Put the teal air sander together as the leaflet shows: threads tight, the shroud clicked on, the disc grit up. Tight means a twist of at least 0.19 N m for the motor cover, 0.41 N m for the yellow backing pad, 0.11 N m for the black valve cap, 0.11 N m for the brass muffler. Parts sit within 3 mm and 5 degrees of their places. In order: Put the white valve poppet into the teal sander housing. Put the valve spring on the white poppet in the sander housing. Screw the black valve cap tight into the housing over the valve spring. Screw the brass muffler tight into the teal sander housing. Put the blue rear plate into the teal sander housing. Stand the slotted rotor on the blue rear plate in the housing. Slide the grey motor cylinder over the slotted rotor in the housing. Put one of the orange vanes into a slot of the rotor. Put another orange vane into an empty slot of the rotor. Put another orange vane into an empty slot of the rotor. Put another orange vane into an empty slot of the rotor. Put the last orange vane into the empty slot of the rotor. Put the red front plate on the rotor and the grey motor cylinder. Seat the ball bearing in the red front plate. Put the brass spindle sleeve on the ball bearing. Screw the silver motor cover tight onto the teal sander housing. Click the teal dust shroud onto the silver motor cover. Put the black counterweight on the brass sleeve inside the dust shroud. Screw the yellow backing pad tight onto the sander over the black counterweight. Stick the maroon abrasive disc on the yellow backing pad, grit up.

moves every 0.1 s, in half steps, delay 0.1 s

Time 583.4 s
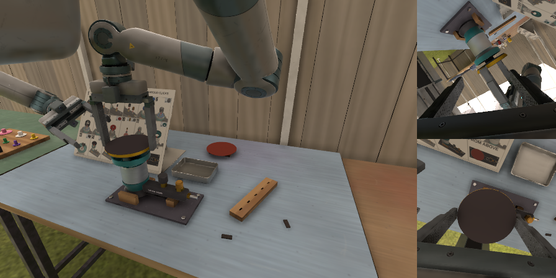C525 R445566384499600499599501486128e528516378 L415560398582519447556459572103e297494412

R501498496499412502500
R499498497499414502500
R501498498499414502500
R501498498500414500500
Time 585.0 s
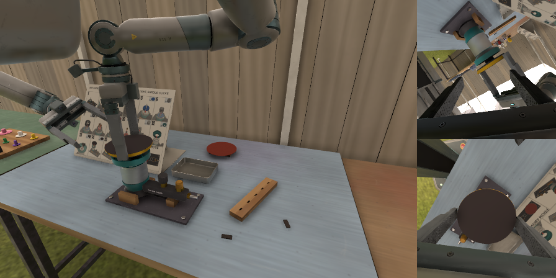C525 R445566384501600499485501599128e528490394 L415560398582519447556459572103e297494412

hold
hold
hold
R501498496
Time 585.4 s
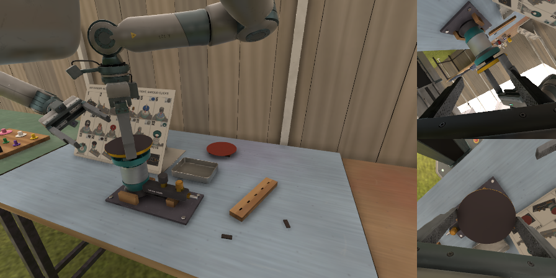C525 R445566384501600499462501593128e528487396 L415560398582519447556459572103e297494412

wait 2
R501500496500500500496
hold
R501500496500500500496
hold
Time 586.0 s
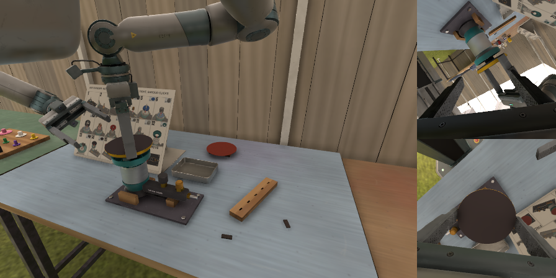C525 R445566384501600499462501592124e528487396 L415560398582519447556459572103e297494412

R501500496500500500496
hold
hold
R501498496
R501498496500500500506
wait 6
R501498498
hold
hold
hold
hold
R501498498500510500500
R501498498500540500500
R501498498500572500500
R501498498500596500500
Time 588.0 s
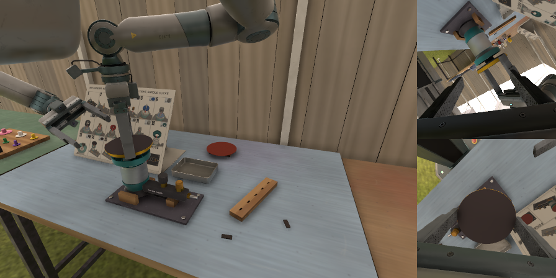C525 R445566384501600499470501596123e528488395 L415560398582519447556459572103e297494412

R501498496500608500500
R501498496500612500500
R501498496500612500500
R501498496500612500500
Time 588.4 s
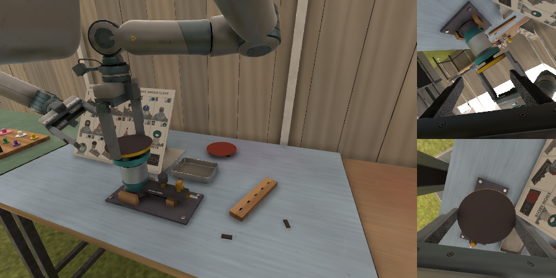C525 R445566384500600499525501597123e529496391 L415560398582519447556459572103e297494412

R501498496500612500500
R501498496500614500500
R501498496500614500500
R501498496500614500500
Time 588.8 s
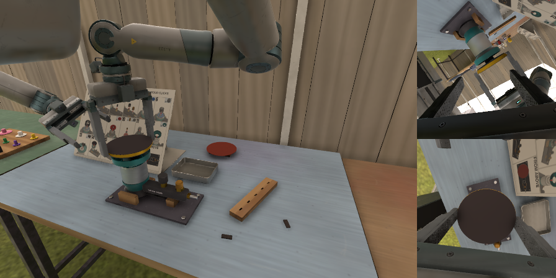C525 R445566384500600499575501566123e530505386 L415560398582519447556459572103e297494412

R501498496500614500500
R501498498500614500500
R501498498500614500500
R501498498500614500500
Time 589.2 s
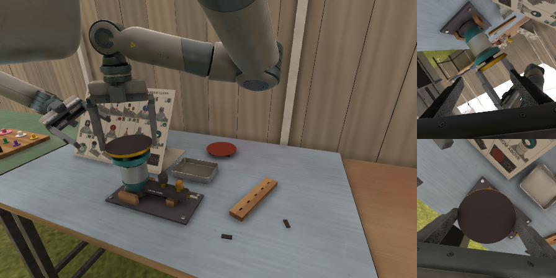C525 R445566384499600499599501512123e529514380 L415560398582519447556459572103e297494412

R501498498500614500500
R503498499500612500500
R503498499500612500500
R503498497500612500500
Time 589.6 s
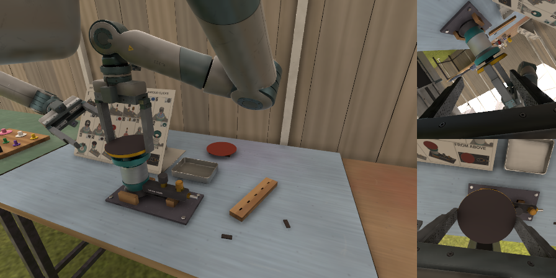C525 R445566384499600500589501454123e527523373 L415560398582519447556459572103e297494412

R503498497500614500500
R503498497501604498500
R503498497501574498500
hold
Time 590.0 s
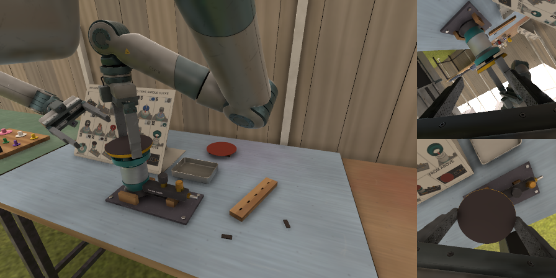C525 R445566384499600501549501413123e523531367 L415560398582519447556459572103e297494412

R501498496500518500500
hold
hold
hold
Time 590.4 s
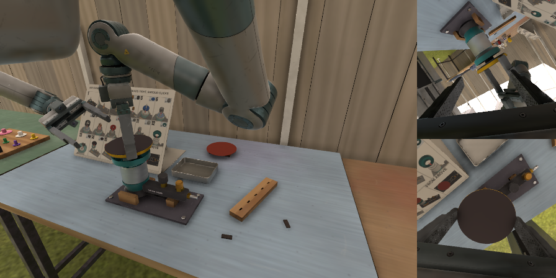C525 R445566384499600501538501408123e522532366 L415560398582519447556459572103e297494412

R501498496500500500514
hold
hold
hold
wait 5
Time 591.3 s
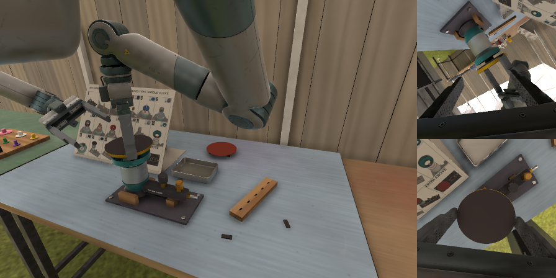C525 R445566384499600501538501408128e522532366 L415560398582519447556459572103e297494412

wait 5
R501500498500492500500
R501500498500470500500
R501498498500444500500
R501498498500426500500
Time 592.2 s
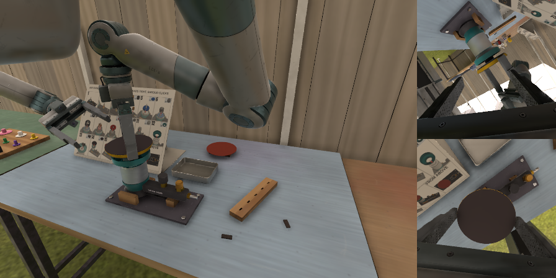C525 R445566384499600501545501411128e522531367 L415560398582519447556459572103e297494412

R501498496500416500500
R501498498500414500500
R501498496499412502500
R501498496499412502500
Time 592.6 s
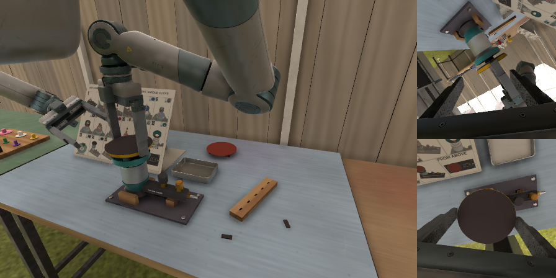C525 R445566384499600500578501438128e525525372 L415560398582519447556459572103e297494412

R501498496499412502500
R501498496500412500500
R501498496500412500500
R500498496500412500500
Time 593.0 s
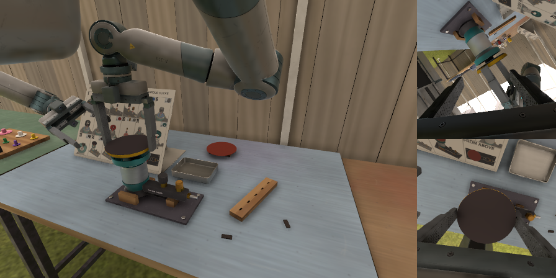C525 R445566384499600499598501479128e528518377 L415560398582519447556459572103e297494412

R501498496499412502500
R501498496499412502500
R501498498499414502500
R501498498500414500500
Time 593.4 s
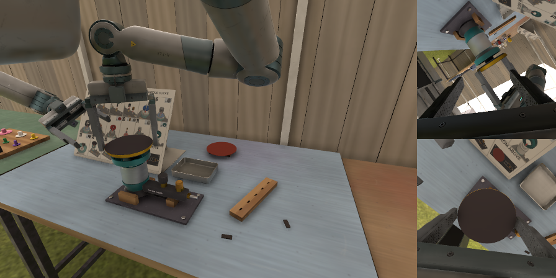C525 R445566384499600499597501526128e529511382 L415560398582519447556459572103e297494412

R501498496500414500500
R501500496500412500500
R503498497500412500500
R501498496499412502500
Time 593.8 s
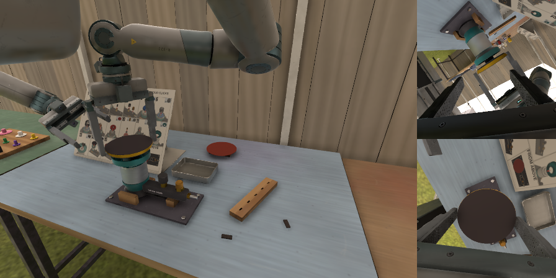C525 R445566384500600498575501566128e530505386 L415560398582519447556459572103e297494412

R501498498499412502500
R501498498499412502500
R501498498500412500500
R503498497500412500500
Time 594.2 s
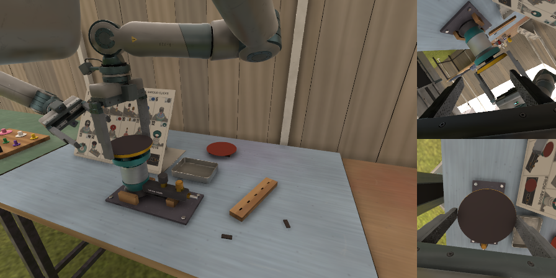C525 R445566384500600498537502593128e530498390 L415560398582519447556459572103e297494412

R501498496500412500500
R501498496500412500500
R501498498500412500500
R501498498500420500500
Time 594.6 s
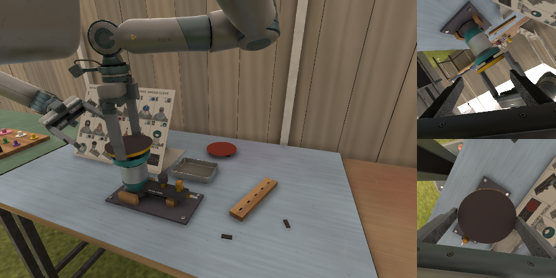C525 R445566384501600499491501600128e528492393 L415560398582519447556459572103e297494412

R501500498500444500500
hold
R501500496
hold
